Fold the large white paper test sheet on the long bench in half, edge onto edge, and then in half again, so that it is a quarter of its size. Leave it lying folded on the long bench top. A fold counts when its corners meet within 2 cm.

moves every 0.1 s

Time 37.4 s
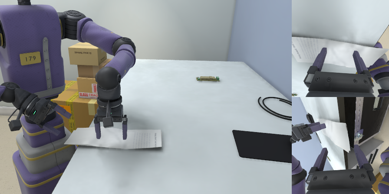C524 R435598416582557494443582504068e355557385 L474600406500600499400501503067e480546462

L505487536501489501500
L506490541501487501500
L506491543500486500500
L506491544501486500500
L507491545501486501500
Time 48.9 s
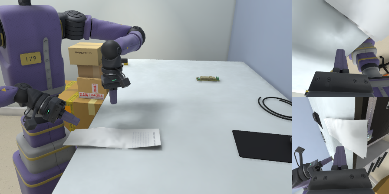C524 R446595416586550494450586504000e363561385 L470591444500600499409500460000e487541498

hold
R494500501500500501540
R488502500500500502540
R486503500500500503540
R487503500500500503540
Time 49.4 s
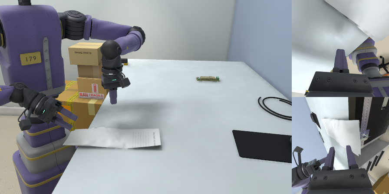C524 R442596416584553494447585504036e360560385 L470591444500600499408500460000e487541498

R487502500500500502539
R487502500500500503500
R487502501500500503500
R488503501500500502500
R492502500
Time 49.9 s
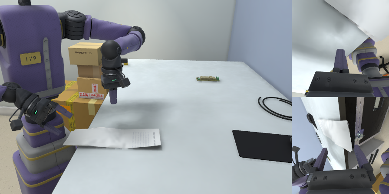C524 R435598416582557494443582504068e355558385 L470591444500600499408500460000e487541498

R497500500
hold
R499499501500500501500
hold
hold
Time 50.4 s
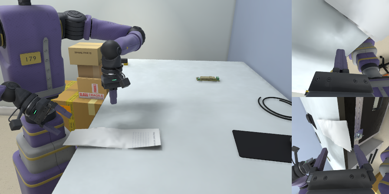C524 R435598416581558494442582504068e354558385 L470591444500600499408500460000e487541497

R504505499
R509509498500499499500
R511510498500498499500
R510510498500498500500
R509510498500498500500
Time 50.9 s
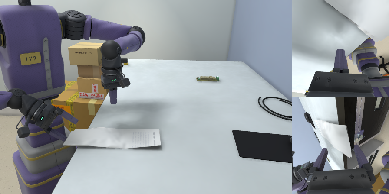C524 R441603415582557496443582502068e358560385 L470591444500600499408500460000e487541497

R509510498500498500500
R510510498500498500500
R509509498
R505505499500499500500
hold
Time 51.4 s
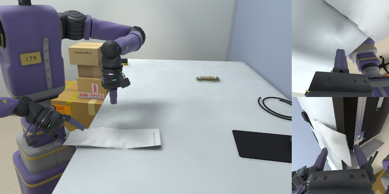C524 R445607414582557499443582501068e362562386 L470591444500600499408500460000e487541498

hold
hold
R499498500500500500460 L498500499496495503500
R499496500500500500460 L497500497493490507500
R499495501500500500460 L496500497491488508500
R499495501500500500460e504495497 L496500498491488507500
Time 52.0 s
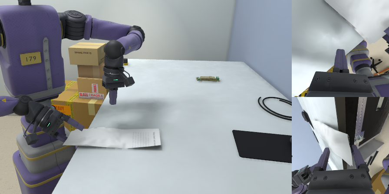C524 R445606414582557499443582501050e362561385 L470591443493599490414489449000e487541502

R499495501500500500460 L496500498491488507500
R499495500500500500465 L496500497491488508500
R499495500 L496500497491488508500
R499495500 L497500497491488508500
R499495501 L497500497491488508500
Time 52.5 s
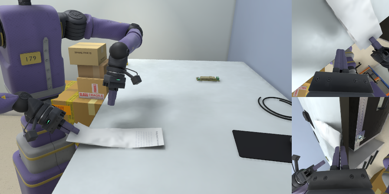C524 R445604414582558499442582501002e363559384 L468591441483594471431467435000e484540510

R500492501500500501500 L496500498491488507500
R505476500500502505500 L496501498491488507500
R510460501501503509500 L496501497491488508500
R512454503501502512500 L496500497491488508500
R511452503500502513500 L496500498491488507500
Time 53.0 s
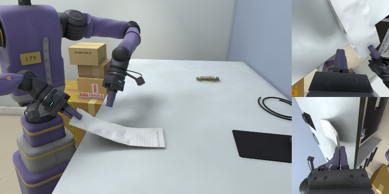C524 R449589414574567497433574504002e372549379 L467592439478584451454447429000e482538517

R507454503500502514500 L496500498491489507500
R503456503501501515500 L496500497491489507500
R498460502501501516500 L496500497492488507500
R493462501501501516500e515459504 L496500497492489507500
R490463501501500517500 L497500498495493504500
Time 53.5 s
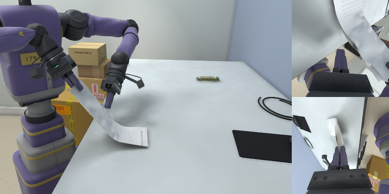C524 R450566415552585496415552506002e385526378 L465592438480572433478431431000e480537521

R489464501502500517500
R488465501502500517500
R486466502501500517500
R482468503501500517500
R479471502502500518500
